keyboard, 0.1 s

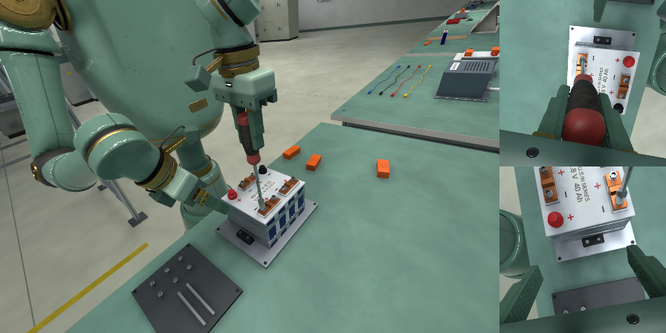R -137 304 346, 34 86 37, 73 0 -68, 94. L -27 192 367, 0 100 0, -64 0 77, 30. Base. Camera 504, -9 57 82, 99 15 0

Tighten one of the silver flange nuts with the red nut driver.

L> a2 w1 l1 x10
